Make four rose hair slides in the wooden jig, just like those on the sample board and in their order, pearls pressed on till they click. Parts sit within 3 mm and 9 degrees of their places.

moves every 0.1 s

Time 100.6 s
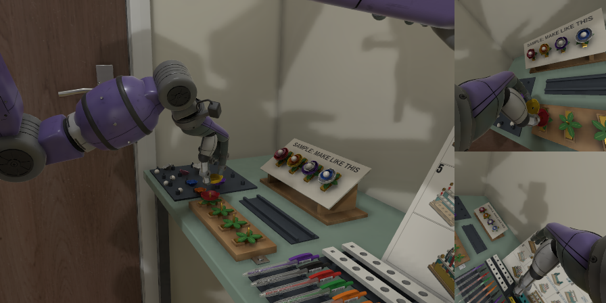C516 R551494369500600500565500576096t515488623i521606624m504606625r487607622e536492292 L497570446500600500451501413022t515480625i515429625m507456573r490460564e414548416

L510501463
L508502470
L505504479
L503506489
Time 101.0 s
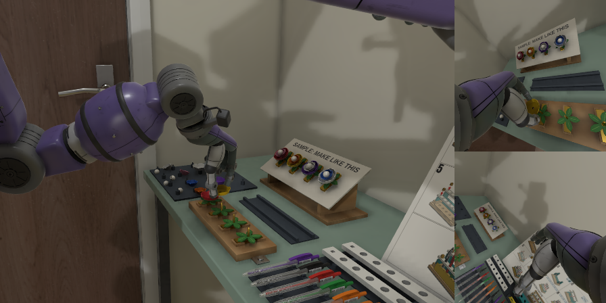C516 R551494369500600500565500576096t515488623i521606624m504606625r487607622e536492292 L501571432500600500451501413022t515480625i515429625m507456573r490460564e417550409

L501505497
hold
L500501500
hold
hold
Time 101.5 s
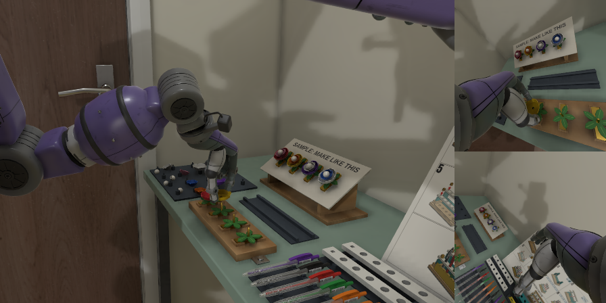C516 R551494369500600500565500576096t515488623i521606624m504606625r487607622e536492292 L501573432500600500451500413022t515480625i515429625m507456573r490460564e417550408

L501501501498500501500
L501503501497500502500
L501504501497500501500
L500506500497500501500
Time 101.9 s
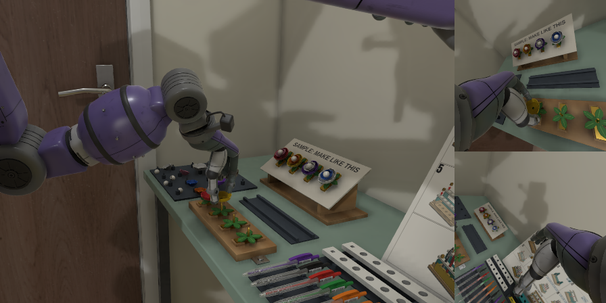C516 R551494369500600500565500576096t515488623i521606624m504606625r487607622e536492292 L501574432499600497451497413022t515480625i515429625m507456573r490460564e418550408

L500507500
L500508500
L500507500
L500506500
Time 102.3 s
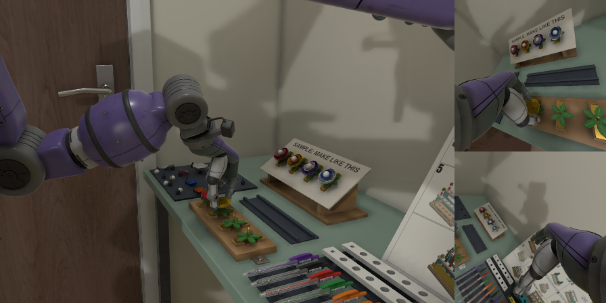C516 R551494369500600500565500576096t515488623i521606624m504606625r487607622e536492292 L501577432498600495451495413022t515480625i515429625m507456573r490460564e418550408

L500504500
L500503500
hold
hold
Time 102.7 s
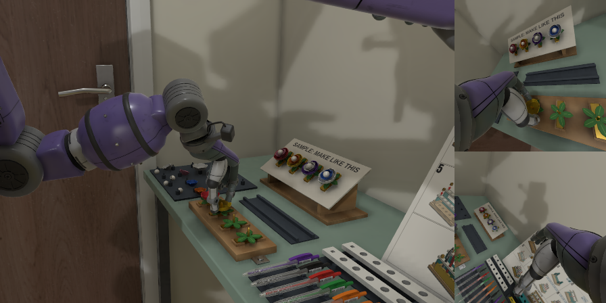C516 R551494369500600500565500576096t515488623i521606624m504606625r487607622e536492292 L501578432498600495451495413022t515480625i515429625m507456573r490460564e417551408

hold
Lt500499500i500501500
Lt500501500i500501500
Li500499500
Lt500502500i500498500
Lt500502500i500497500
